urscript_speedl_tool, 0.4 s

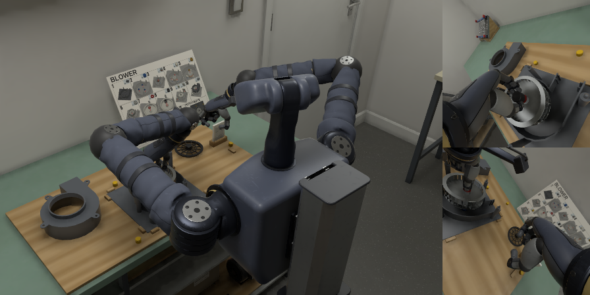R -5 866 1371, 0 100 0, -95 0 30, 18, tips 17 23 106, 17 70 108, 6 43 74, -10 40 66, -21 39 60. L -193 929 1204, 0 100 0, 98 0 22, 20, tips 14 -28 124, 24 -63 125, 6 -64 125, -10 -43 56, -22 -42 51. Base. Camera 1050, 1 57 82, 100 -2 0

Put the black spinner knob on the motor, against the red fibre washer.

speedl(in_tool([0.000, 0.000, 0.000, 0.00, 0.00, 0.00]), a=5) # right
rq_move(205) # right
set_thumb([0.000, 0.000, 0.000]) # right
set_index([0.000, 0.000, 0.000]) # right
set_middle([0.000, 0.000, 0.000]) # right
set_ring([0.000, 0.000, 0.000]) # right
set_little([0.000, 0.000, 0.000]) # right
speedl(in_tool([-0.002, -0.001, 0.014, 0.00, 0.00, 0.00]), a=5) # left
rq_move(241) # left
set_thumb([0.000, 0.000, 0.000]) # left
set_index([0.000, 0.000, 0.000]) # left
set_middle([0.000, 0.000, 0.000]) # left
set_ring([0.000, 0.000, 0.000]) # left
set_little([0.000, 0.000, 0.000]) # left
set_base([0.000, 0.000, 0.000])
